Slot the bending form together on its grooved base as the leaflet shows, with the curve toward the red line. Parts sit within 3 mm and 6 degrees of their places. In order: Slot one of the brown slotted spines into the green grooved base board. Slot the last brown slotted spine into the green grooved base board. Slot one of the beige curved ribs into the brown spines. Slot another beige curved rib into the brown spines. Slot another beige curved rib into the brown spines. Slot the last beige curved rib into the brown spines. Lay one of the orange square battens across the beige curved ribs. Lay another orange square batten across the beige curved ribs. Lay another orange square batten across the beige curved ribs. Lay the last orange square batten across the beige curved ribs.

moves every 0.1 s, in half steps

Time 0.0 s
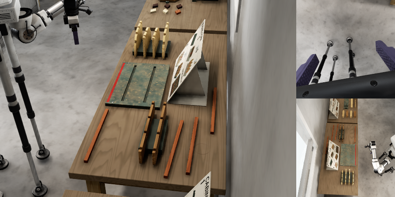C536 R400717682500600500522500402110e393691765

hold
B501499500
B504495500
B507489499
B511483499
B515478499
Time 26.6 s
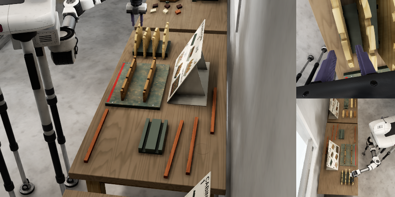C536 R473742769500600500599500485038e389699739

R502522498
R502546498
R500558498
R500552500500500500492
R500536498
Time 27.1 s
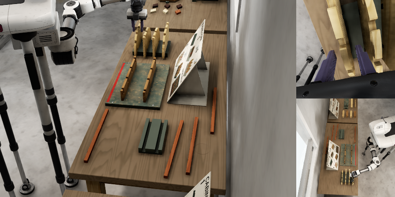C536 R473752769500600500599500485038e388704740

R500522498
hold
hold
hold
R500500500500500500470
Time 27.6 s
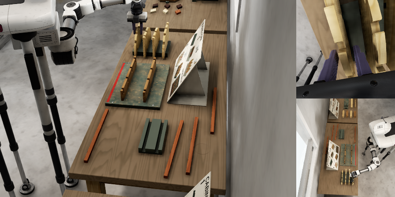C536 R473754769500600500599500485030e388706740

hold
hold
hold
R500492500
R500476500
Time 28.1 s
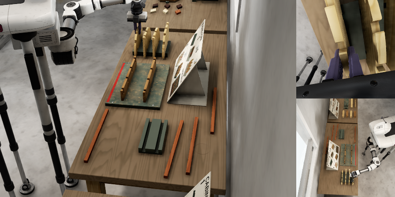C536 R473754769500600500599500485012e388705740

R500458500
R500448498
R500456498
hold
R500494500
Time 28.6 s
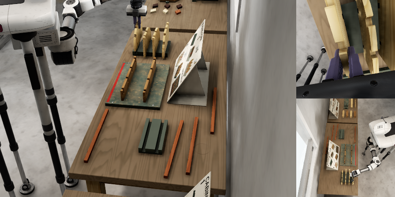C536 R473745768500600500599500485012e389701740

hold
hold
R498474500
R498446498500502500500
R497414486500508500500
R498398470500514500500
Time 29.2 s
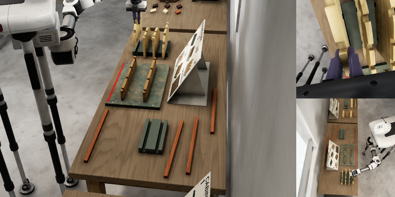C536 R473735767500600500598500482012e389696738

R499396450500522500500
R502408432500528500500
R500434412500534500500
R502458400500538500500
R501480392500540500500
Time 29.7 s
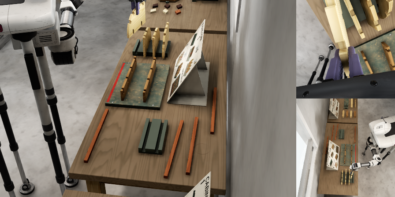C536 R473715748501600500590500457012e388687735

R501494388500540500500
R499508386500540500500
R499516388498540500500
R501518388498540500500e510504501
R503518388498540500500e520502501
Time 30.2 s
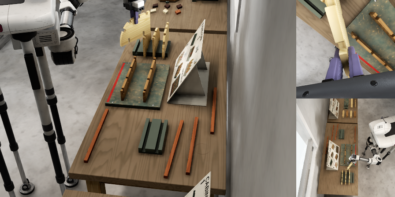C536 R472716720501600500570500428012e388687735

R503518388500540500500e528502500
R503518388500542500500e536504502
R503518390498540500500e542502499
R501516388498540500500e548500497
R499516390500540500500e554498495
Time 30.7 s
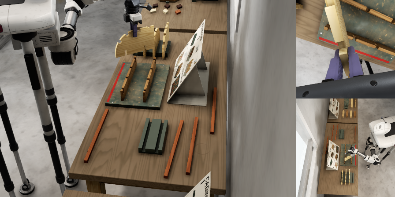C536 R472721691501600500540500408012e397687735

R497514390500540500500e560496492
R499514390498540500500e567494488
R501516390498540500500e575492481
R503518390498540500500e581492475
R501522388500536500500e584490469
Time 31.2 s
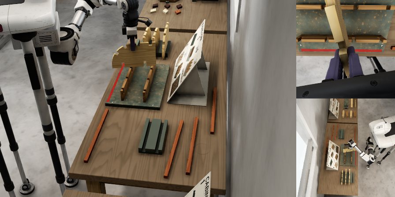C536 R472725662501600500505500400012e415685731

R499522386500530500500e586486461
R499524388500524500500e589488454
R502526398498516500500e597514454
R504528412498510500500e587520456
R502526444
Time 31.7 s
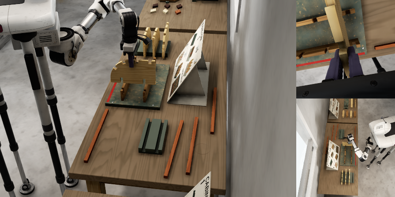C536 R472732635500600500485500401012e439686719

R500518474
R500510494
hold
hold
hold
hold
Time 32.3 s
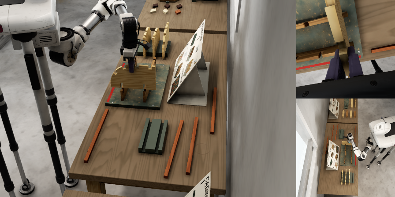C536 R472735632500600500485500401012e441686717

hold
R500502500
R500504500
R500506500
R500506500
R500506500
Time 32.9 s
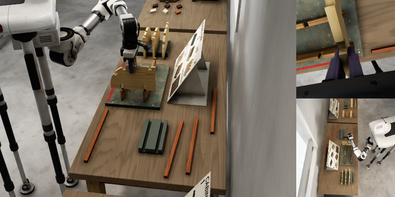C536 R472736632500600500485500401012e442687717

R500506500
R500508502
R500510502
R500518502
R498524500
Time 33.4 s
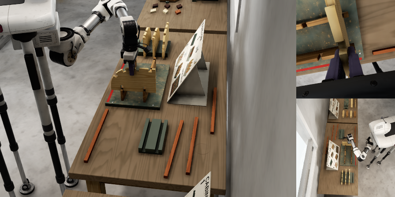C536 R472740632500600500485500401012e442688718

R500524500
R500522500
R500520500
R500518498
R500522500
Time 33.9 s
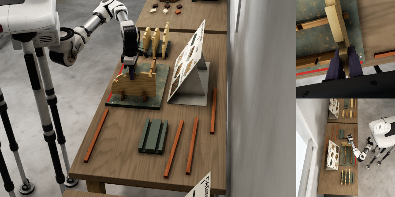C536 R472745632500600500485500401012e443690718

R500526500
R500528500
R500524500
R500520500
R500514500
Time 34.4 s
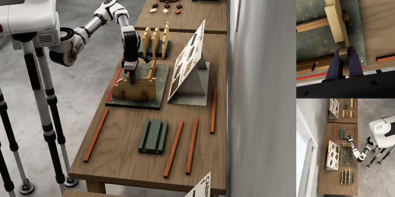C536 R472752632500600500485500401012e444693719

hold
R500506500
hold
hold
R500506500500500500518
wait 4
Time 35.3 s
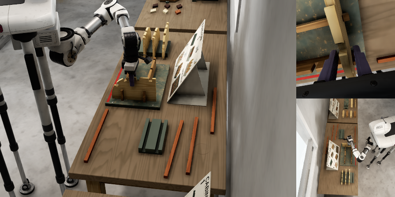C536 R472753632500600500485500401030e444694719

hold
R500500500
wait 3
R500476500500500500508
R500452502
R503430512
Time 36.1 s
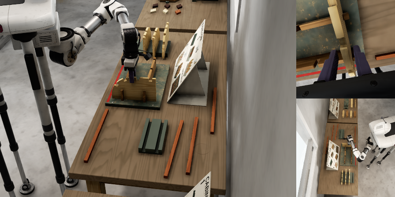C536 R472746633501600500485500401030e443692718

R506426528500498500500
R518440559500490500500
R528462588500482500500e438498538
R533480604500474500500
R533492604500466500500
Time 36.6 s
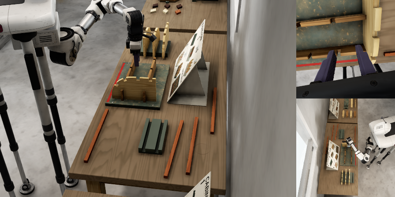C536 R478735652501600499499499400038e431690726

R532500600500462500500
R530504598502460500500
R530506596502460500500
R532506594502460500500
R532506594500462500500e465502512
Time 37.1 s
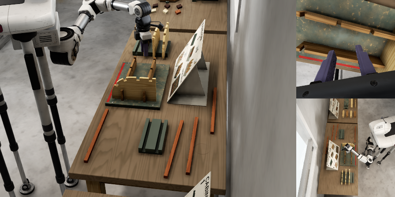C536 R486736674501600500531500405038e418693733

R532508596500460500500e469500510
R530508596500460500500
R530508594502460500500
R528506594502460500500
R530506594500460500500
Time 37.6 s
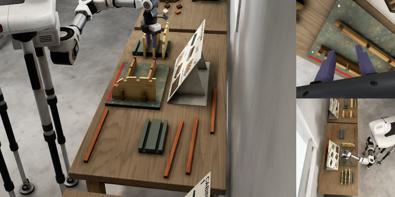C536 R494738699500600500562500422038e412694735

R530506596500462500500
R530506594502462500500
R528504592502460498500
R528504590502460498500
R528508594500460500500
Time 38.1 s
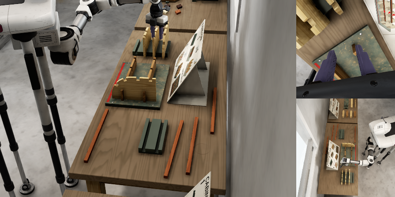C536 R502739725500600500588500452038e413695735

R528510596500462500500
R530508598502462500500
R532504600502464500500
R533504604502470498500
R531506604502478498500
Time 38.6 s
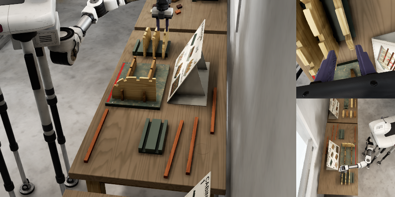C536 R510741752500600500598500481038e422697733

R526506587502488500500
R520506561
R512504531
R505500512502500498500
hold
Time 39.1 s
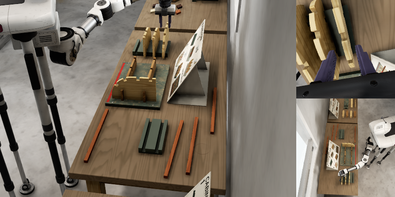C536 R514742763501600500599499485038e431699729

hold
R502522498
R502544498
R502556498
R502550500500500500492
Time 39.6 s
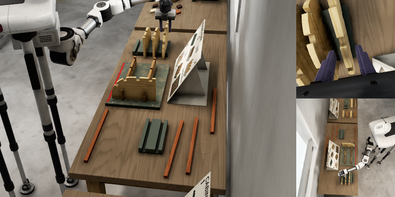C536 R514750762501600500599499485038e430702730

R500536500
R500524500
hold
hold
R500500500
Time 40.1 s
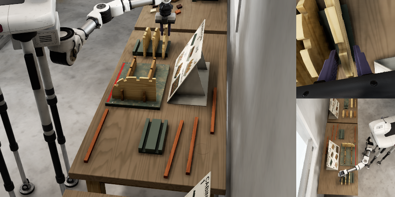C536 R514754762501600500599499485030e429705731

R500500500500500500470
hold
hold
hold
R500490500
R500474500
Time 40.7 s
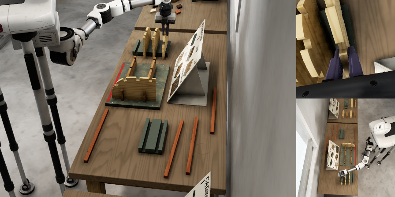C536 R514754762500600500599500485012e429705731

R500456500
R500446500
R500456500
R500476498
hold
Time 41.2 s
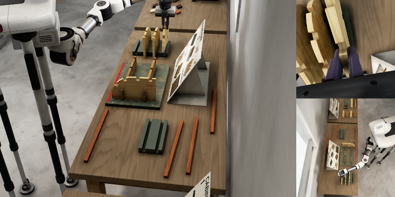C536 R514744762501600500599499485012e431700729

hold
hold
R498476494500502500500
R493452482500504500500
R483436453500512500500
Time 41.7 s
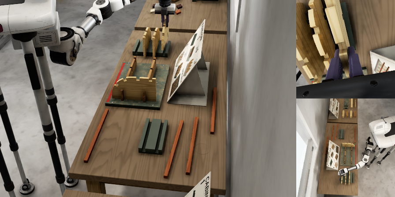C536 R513738760501600500598499482012e430698729

R471438428500522500500
R468454414500532500500
R470472414500538502500
R475486415498540502500
R475492417498540500500
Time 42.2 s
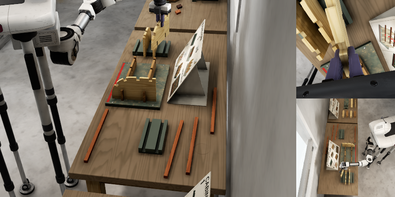C536 R506730739500600501589500454012e418692732

R473498418498540500500
R473500416500540500500
R473500416500540500500
R471500418498540500500
R471500420498542502500
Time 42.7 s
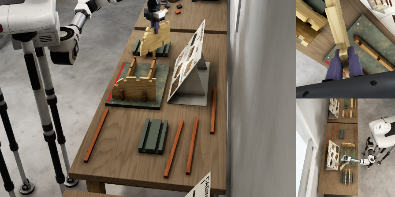C536 R498730717501600500567500426012e411691734

R471500422500540502500
R471500420500540500500e492496501
R471498420498540500500e494496500
R473496422498540500500
R473498422500540500500
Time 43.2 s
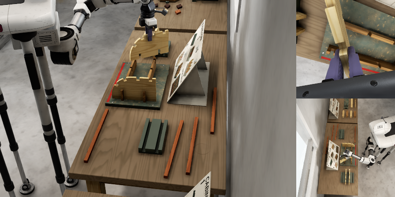C536 R490729697501600500536500407012e410691734

R473500422500540500500
R471500422500540500500
R471500422498540502500
R473502420498540500500
R470504412500538500500
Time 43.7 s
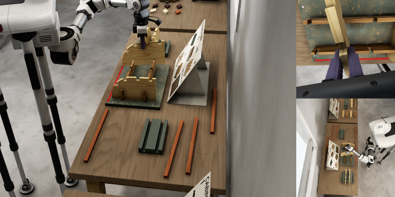C536 R483730677501600500501500400012e414692734

R466506406500534500500
R466510406500526500500e535488484
R470516414498516500500
R482518443
R492516474
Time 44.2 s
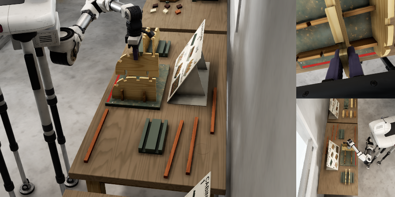C536 R476734657501600500485500401012e423690730

hold
R500504500500500500500
hold
hold
R500502502
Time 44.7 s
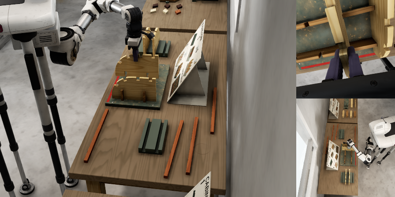C536 R476735657501600499485500401012e424691730

R502504502502500500500
R502506500
R500508500
R500508500
R500506500
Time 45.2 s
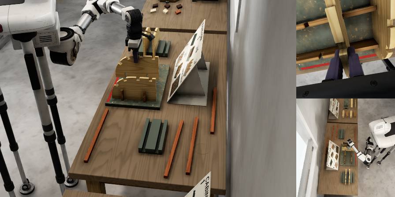C536 R476737657501600500485500401012e424692730

R500506500
R500510498
R500518498
R500526500
R500526500
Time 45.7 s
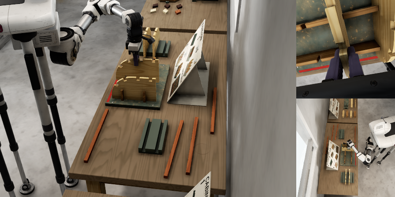C536 R476741657501600500485500401012e424693730

R500524500
R500520500
R500518502
R500522502
R500528500
